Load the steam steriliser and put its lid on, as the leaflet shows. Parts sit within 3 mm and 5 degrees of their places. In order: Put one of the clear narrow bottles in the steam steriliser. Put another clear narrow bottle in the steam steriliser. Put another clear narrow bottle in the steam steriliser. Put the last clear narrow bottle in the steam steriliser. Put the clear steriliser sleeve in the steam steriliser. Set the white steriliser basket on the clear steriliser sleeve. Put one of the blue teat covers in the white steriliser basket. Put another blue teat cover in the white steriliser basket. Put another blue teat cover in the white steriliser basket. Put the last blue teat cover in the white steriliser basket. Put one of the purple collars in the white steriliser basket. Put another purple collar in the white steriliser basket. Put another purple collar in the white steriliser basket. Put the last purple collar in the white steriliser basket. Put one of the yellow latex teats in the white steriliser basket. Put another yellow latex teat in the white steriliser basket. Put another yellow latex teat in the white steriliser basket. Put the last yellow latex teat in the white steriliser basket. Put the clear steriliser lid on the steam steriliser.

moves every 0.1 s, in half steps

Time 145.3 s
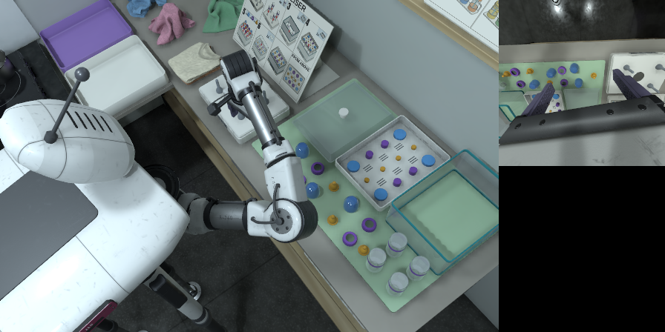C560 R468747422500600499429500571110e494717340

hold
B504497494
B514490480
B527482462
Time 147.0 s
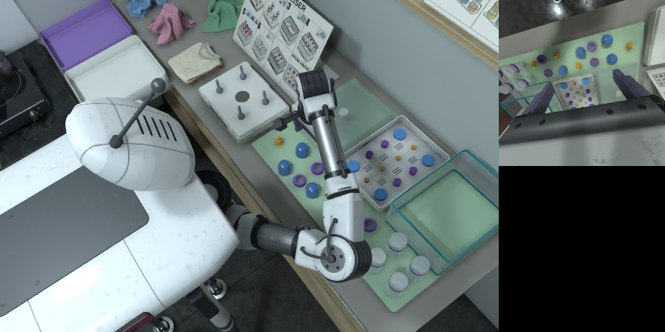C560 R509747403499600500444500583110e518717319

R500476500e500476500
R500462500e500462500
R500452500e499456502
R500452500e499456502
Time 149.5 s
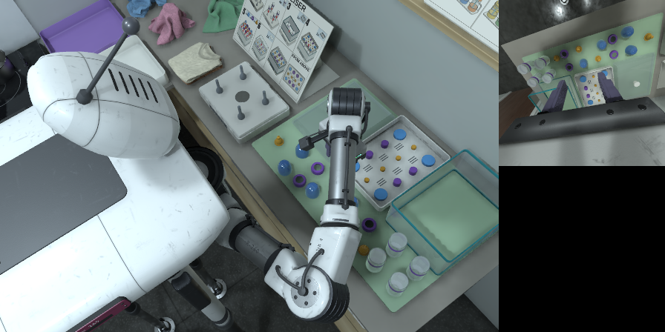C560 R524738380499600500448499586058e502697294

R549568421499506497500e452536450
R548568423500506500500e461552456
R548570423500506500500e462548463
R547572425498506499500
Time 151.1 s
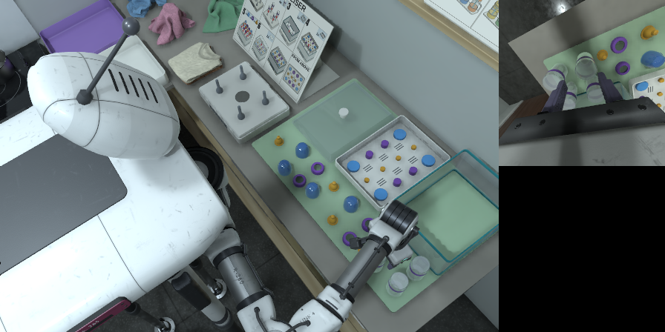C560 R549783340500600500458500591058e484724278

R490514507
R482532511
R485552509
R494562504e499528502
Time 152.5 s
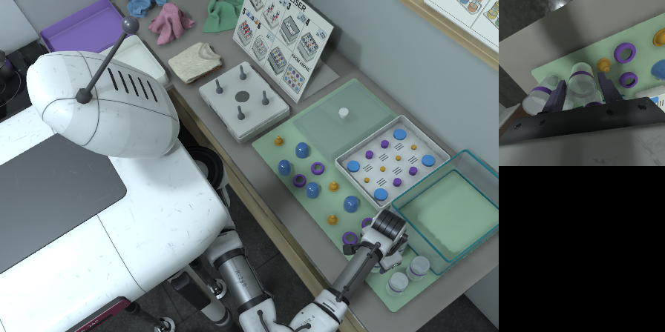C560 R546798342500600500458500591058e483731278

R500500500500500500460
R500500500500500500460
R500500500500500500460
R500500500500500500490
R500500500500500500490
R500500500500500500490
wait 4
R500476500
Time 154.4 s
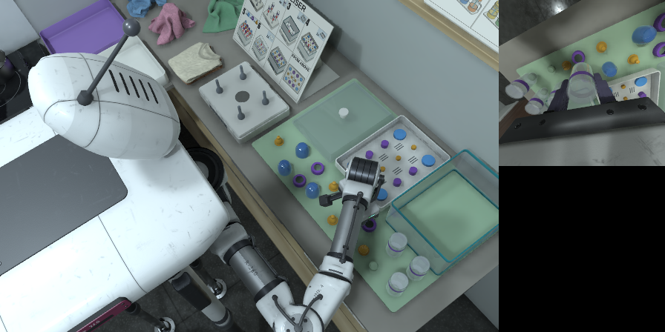C560 R532778368500600500458501591045e497722286

R448478601e572484559
R448482601e574482569
R448484601
R448484601
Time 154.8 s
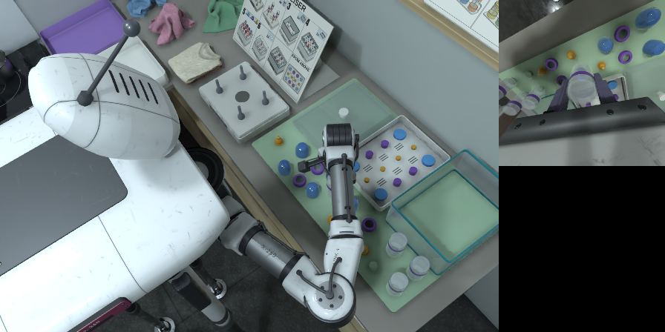C560 R521774390500600499458501591045e513718300

R448482601
R448486601e565484608
R448486601e558484610
R448488601e549484614
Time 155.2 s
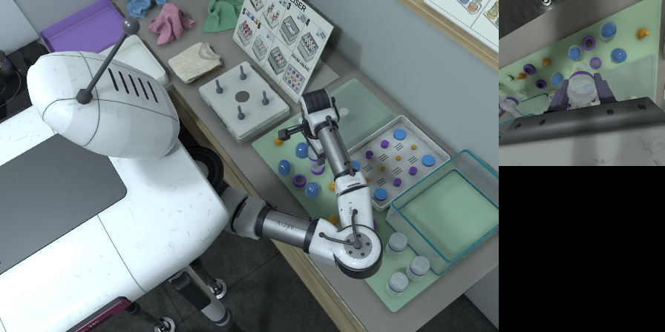C560 R510770411500600499458501591045e527714323

R447490603e540482619
R447488603502500501500
R446488601
R448490601
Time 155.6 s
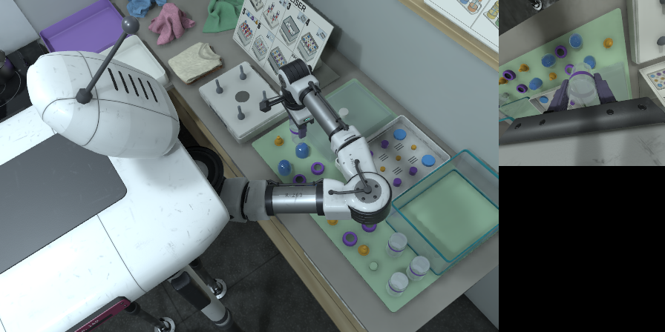C560 R499768433500600499458501591045e534711350

R448492601e500486621
R448492601e489484620
R446492601e482490617
R446492601e478498613
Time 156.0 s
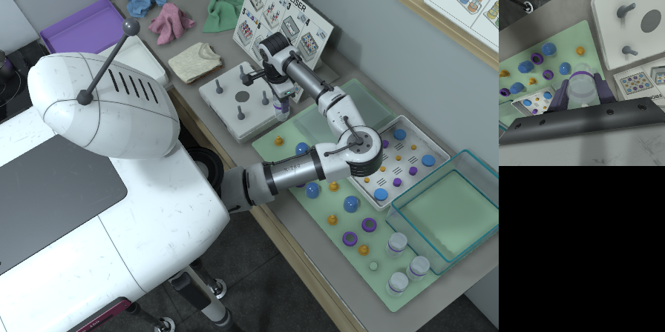C560 R487766455500600499458501591045e532709377

R448492601e467494612
R448494601e461496605
R448496601e453500604
R448496601e450504596
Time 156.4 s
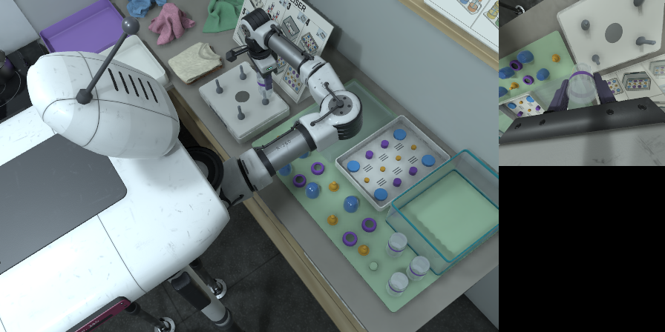C560 R476765477500600499458501591045e523708401

R448496601e443504593
R448496601e435502589
R449498602e428502586
R450500600e425506578
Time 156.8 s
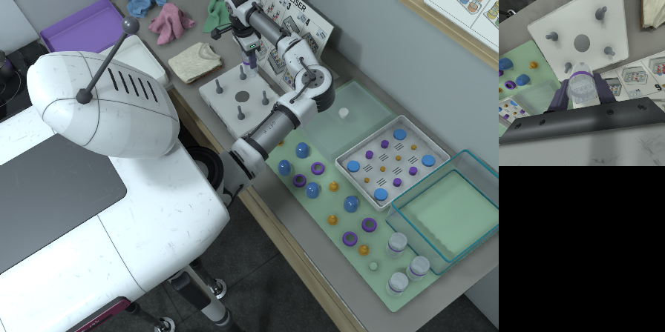C560 R464764499500600499458501591045e509709421

R453502595e422508570
R461504581e428508557
R469508563e438508544
R484514536
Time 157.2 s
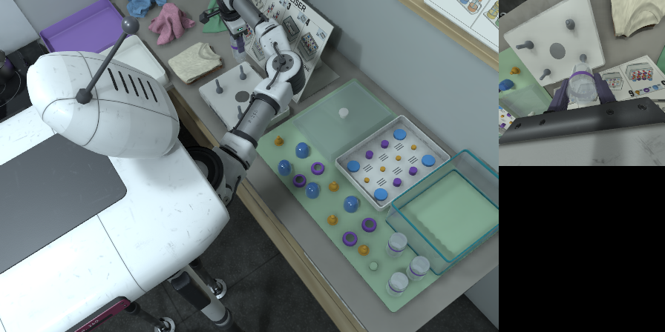C560 R455765516500600499458501591045e493710434

R497516516
R503512503502500501500
R502506501
hold
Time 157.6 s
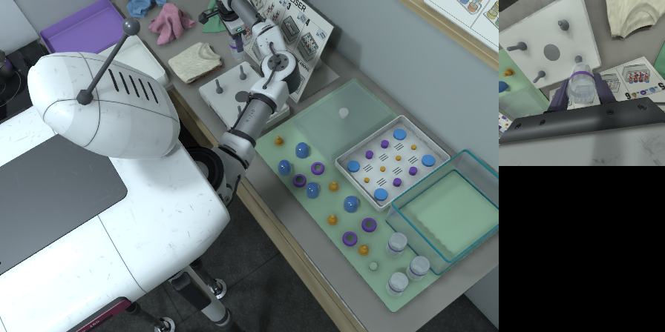C560 R454768518500600500458500591045e492712436

hold
hold
R501520487
R501540478
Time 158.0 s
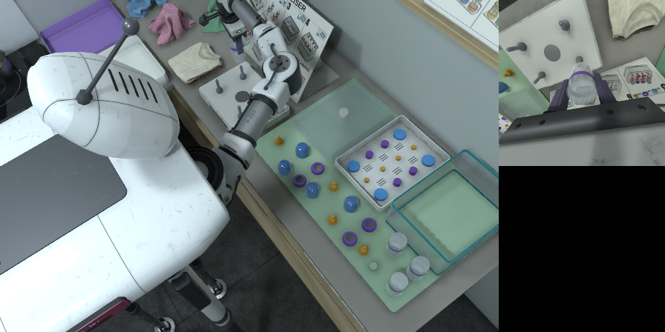C560 R455771516500600500458500591045e493713435

R503558484
R501566494e508528497
R500562500
R499548502
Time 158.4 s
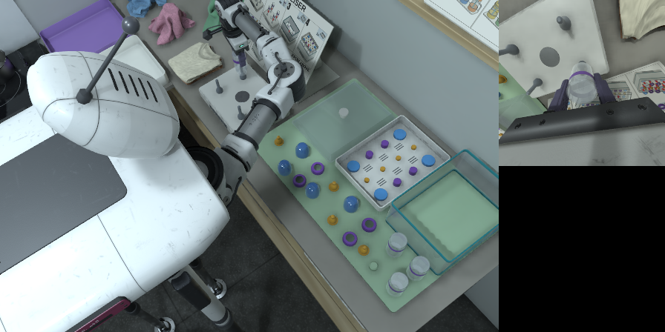C560 R455783515500600500458500591045e495718434

R500538500
R502530501
R502522501
R500512500
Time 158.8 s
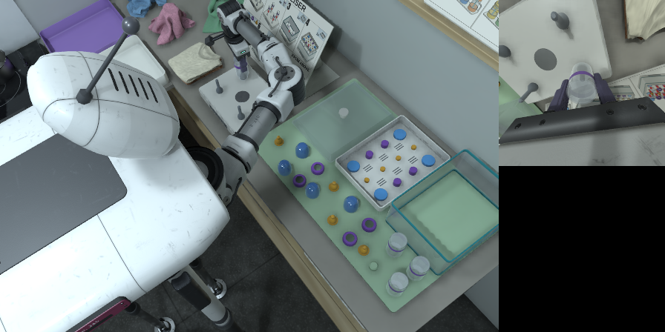C560 R455789515500600500458500591045e495722434

hold
hold
R500504500500500500514
hold
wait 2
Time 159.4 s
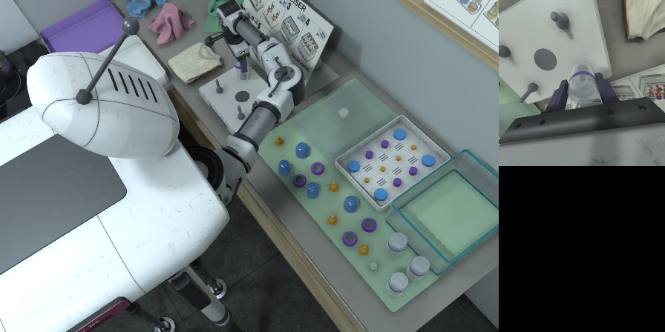C560 R455789515500600500458500591057e495723434

hold
hold
hold
hold
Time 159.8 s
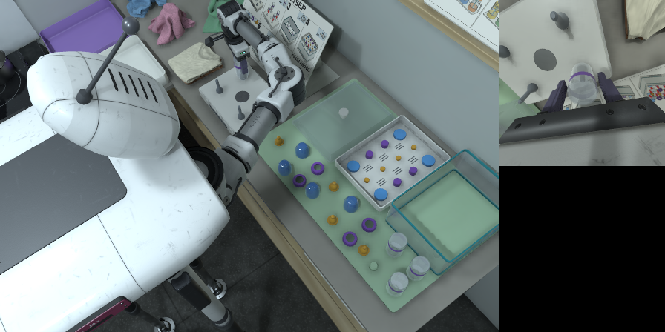C560 R455790515500600500458500591059e495723434

R500476500
R501450498e503472497
R502420495e504452495
R508406486e512448488
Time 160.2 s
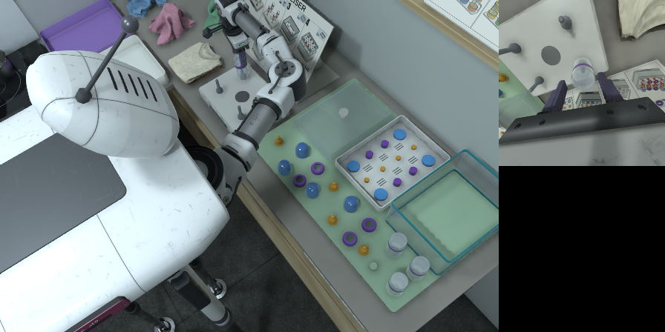C560 R455777514500600500458500591059e496717434

R525414459e540456465
R543430434e562460445
R556452415e574470428
R559468408e576482418
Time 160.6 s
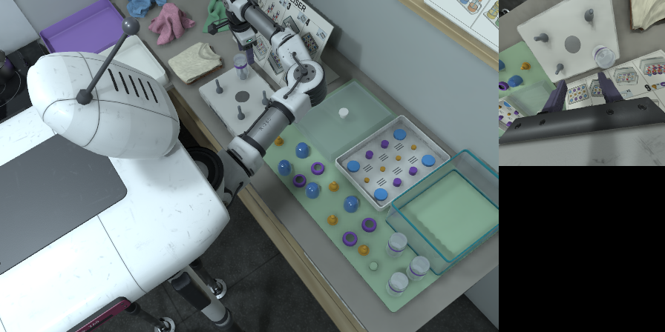C560 R465764500500600501458499591059e507709423

R563478405e572484414
R563484404e565486411
R563488404e560494406
R563492404e556500400
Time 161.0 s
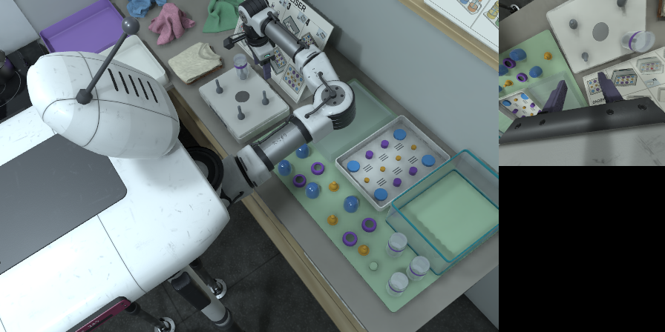C560 R478760479500600501458499591059e521706404

R564496402e548500399
R564498402e542500394
R563500404e533502392
R563502404e526502389
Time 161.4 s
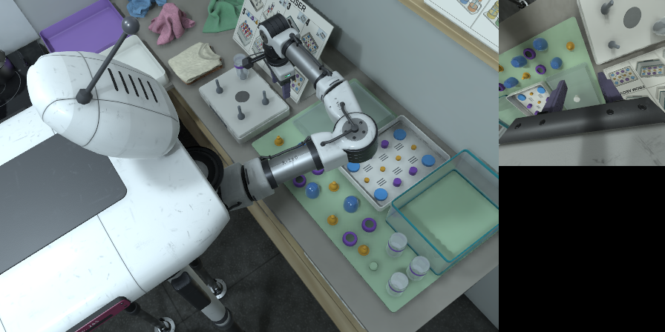C560 R491759459500600501458499591059e531706381

R564504402
R564504402
R563506404498500499500
R563508404e496510384
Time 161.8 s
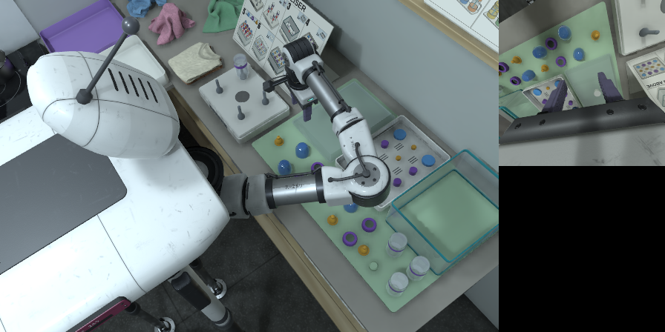C560 R503760441500600501458499591059e534709356

R563508404e487510389
R563508404e480514390
R563510405e474520394
R563510404e466518397
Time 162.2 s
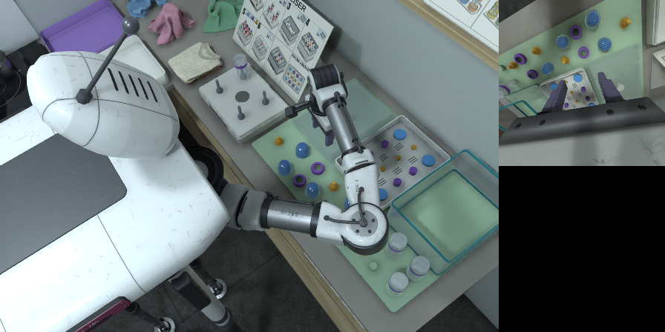C560 R518762418500600501457499590059e530712331

R563512404e459518400
R563512404e455516410
R561514405
R561516405498500499500
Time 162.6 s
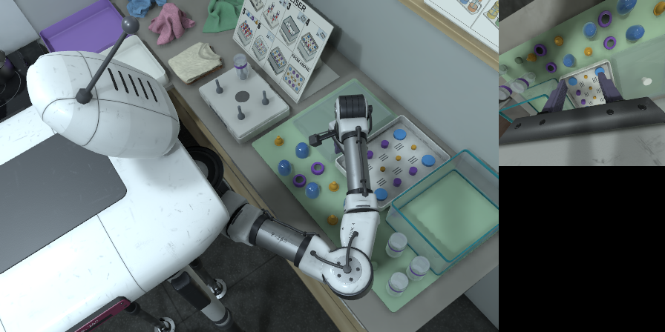C560 R532765397500600501457499590059e520716310

R563518404
R563518405e449512438
R563520405e450508445
R561522405
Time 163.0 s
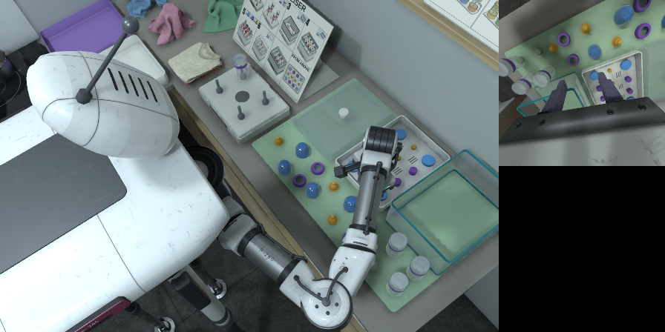C560 R545769377500600501457499590059e509720296

R561526405
R559528408
R557532414e470510475
R550536424498500499500
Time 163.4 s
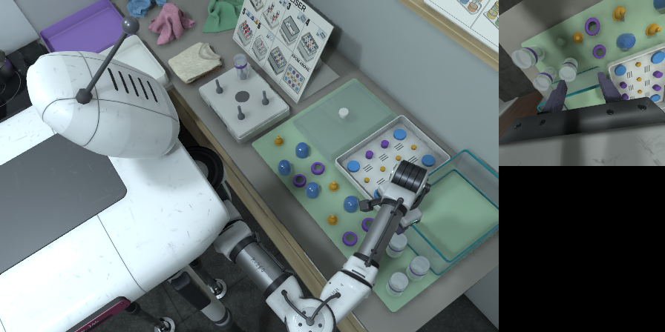C560 R557776358500600501457499590059e501724289

R535540446
R520540470
R510528487
R503514497
